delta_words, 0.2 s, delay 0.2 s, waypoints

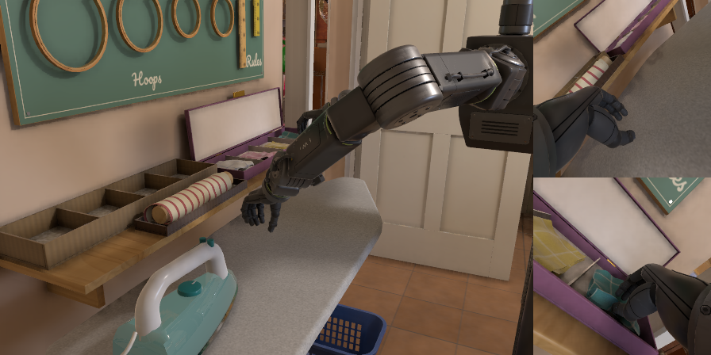R 136 362 1685, -35 92 19, -81 -40 42, 12, tips 13 29 104, 17 52 105, 3 53 105, -11 52 102, -23 54 92. L -4 413 960, -3 99 15, 59 14 -79, 26, tips 12 -20 104, 18 -59 105, 3 -59 105, -11 -59 102, -24 -60 92. Base. Camera 1366, 0 30 95, 100 0 0

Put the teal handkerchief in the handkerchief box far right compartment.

R left 1 up 15 away 1 tipaway 0 open 13t500492500i500506500m500505500r500506500l500506500 L near 1 close 1t500500500m500500500l500500500 B501499500
